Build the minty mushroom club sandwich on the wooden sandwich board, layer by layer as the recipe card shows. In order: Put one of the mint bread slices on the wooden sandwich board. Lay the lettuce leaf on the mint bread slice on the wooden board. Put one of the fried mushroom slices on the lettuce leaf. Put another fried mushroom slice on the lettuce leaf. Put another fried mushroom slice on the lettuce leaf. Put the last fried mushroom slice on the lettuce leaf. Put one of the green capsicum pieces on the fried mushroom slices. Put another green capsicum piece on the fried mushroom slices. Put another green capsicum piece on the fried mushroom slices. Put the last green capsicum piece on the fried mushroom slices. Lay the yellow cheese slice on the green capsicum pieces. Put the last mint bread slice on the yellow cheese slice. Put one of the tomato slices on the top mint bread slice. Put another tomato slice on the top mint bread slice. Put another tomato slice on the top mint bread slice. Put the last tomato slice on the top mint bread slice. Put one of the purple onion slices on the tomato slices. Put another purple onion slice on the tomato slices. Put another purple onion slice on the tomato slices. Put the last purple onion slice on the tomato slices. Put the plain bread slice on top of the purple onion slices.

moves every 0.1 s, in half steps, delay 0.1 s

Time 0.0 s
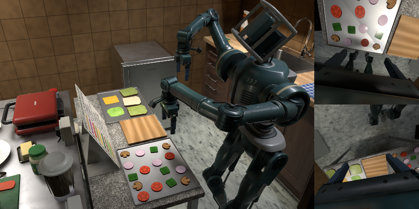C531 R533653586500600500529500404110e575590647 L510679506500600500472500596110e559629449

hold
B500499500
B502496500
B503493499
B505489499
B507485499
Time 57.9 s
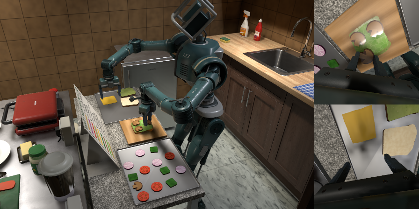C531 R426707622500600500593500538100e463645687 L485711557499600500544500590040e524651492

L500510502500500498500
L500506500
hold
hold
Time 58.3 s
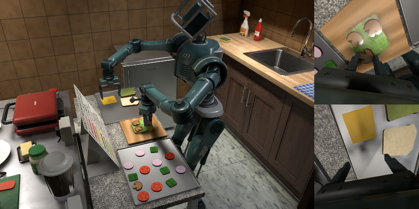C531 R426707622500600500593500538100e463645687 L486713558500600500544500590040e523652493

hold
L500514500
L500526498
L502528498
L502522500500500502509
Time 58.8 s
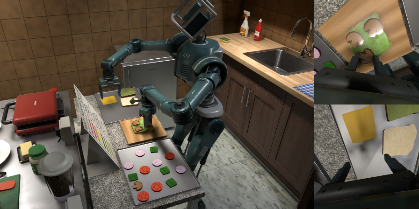C531 R426707622500600500593500538100e463645687 L486716557500600500544500590040e523653493

hold
L500504500500500500500
hold
L500500500
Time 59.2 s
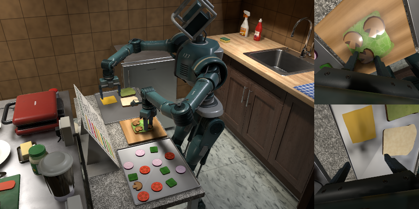C531 R426707622500600500593500538100e463645687 L486718557500600500544500590049e524654493

hold
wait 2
L500490500
L499478496
L497472478500494500500
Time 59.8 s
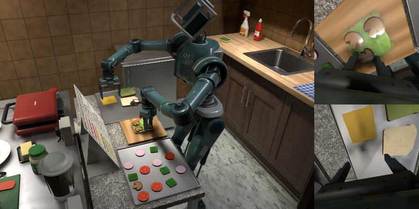C531 R426707622500600500593500538100e463645687 L486717557500600500544500590049e524654493

L494474458500486500500
L489482429500478500500
L485492405500470500500
L486496393500466500500
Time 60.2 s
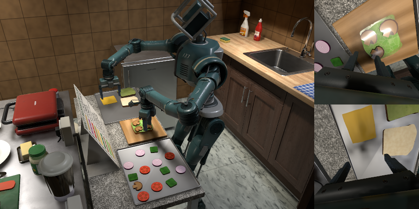C531 R426707622500600500593500538100e463645687 L484712546500600500534500594049e530651489

L488496391500466500500
L488496391500466500500
L488498393500466500500
L486498393500466500500
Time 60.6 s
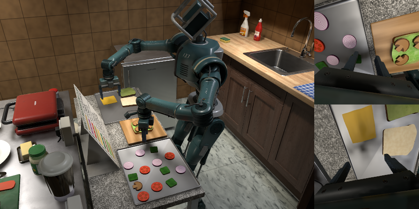C531 R426707622500600500593500538100e463645687 L482712524500600501509499600049e543648483

L484498391500466500500
L483496389498466500500e523484493
L485496389498466500500
L487494389498466500500
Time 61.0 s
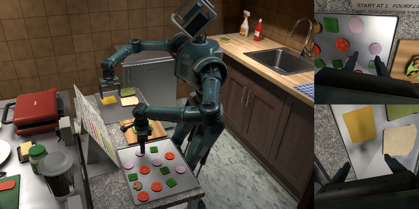C531 R426707622500600500593500538100e463645687 L479711500500600500484500599049e550646481

L490494390500466500500
L488496391500466500500
L484498393500468500500
L484504393498468500500
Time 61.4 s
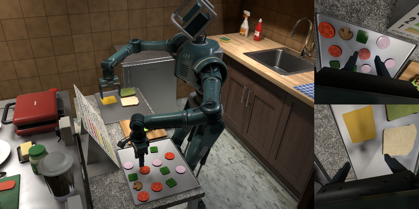C531 R426707622500600500593500538100e463645687 L477710477500600501460499592049e551645481

L487510399498468500500
L490520425498476500500
L494526452498486500500
L495524478498494500500
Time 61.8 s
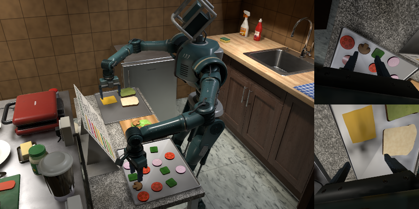C531 R426707622500600500593500538100e463645687 L474713459500600501443499582049e545647483

L497516494
L500510502
hold
hold
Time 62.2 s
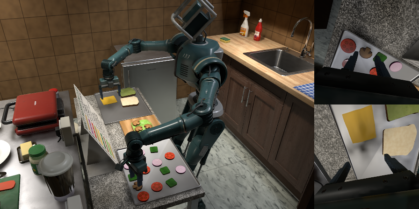C531 R426707622500600500593500538100e463645687 L474716457500600500442500581049e543648483

hold
L502512502500500500460
L507522505500500500460
L507526505500500500461
L504522503
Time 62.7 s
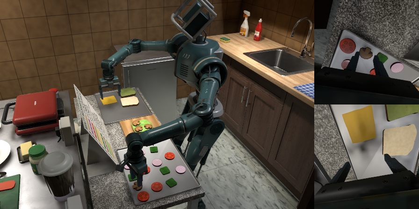C531 R426707622500600500593500538100e463645687 L475718458500600500442500581037e544649483

L502520500
L502516500
L500512500
L500510500
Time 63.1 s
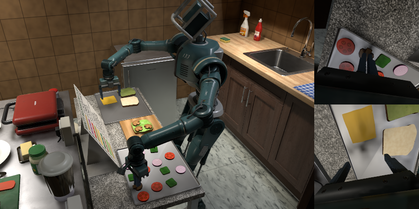C531 R426707622500600500593500538100e463645687 L475723458500600500442500581004e544650483

L506506501
L514500502
L512488500
L506474499500500500540
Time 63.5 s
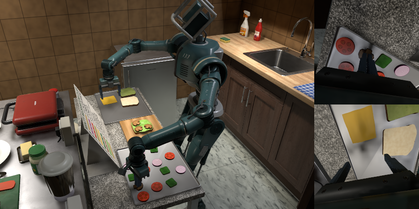C531 R426707622500600500593500538100e463645687 L477723459500600500442500581004e545650483

L500466500500500500540
L500470500500500500540
L500480500500500500540
L500492500500500500536
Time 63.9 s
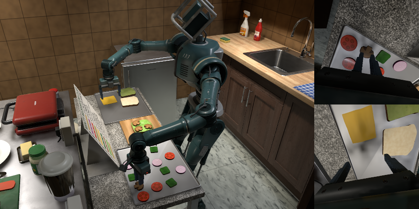C531 R426707622500600500593500538100e463645687 L477718458500600500442500581024e547648482

hold
hold
hold
hold
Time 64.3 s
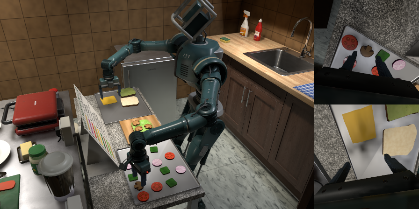C531 R426707622500600500593500538100e463645687 L477717458500600500442500581060e547648482

L500498502500484500495
L500498502500468500500
L500498500500458500500
L500500500502452500500
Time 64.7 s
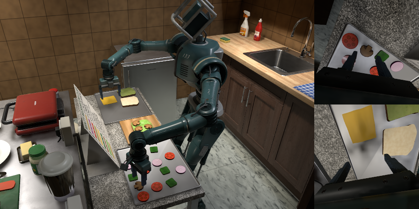C531 R426707622500600500593500538100e463645687 L477716459500600500433500574055e547648482

L500500500502450500500
L498500500500452500500
L500500500500460500500
L500500500500470500500e500490500
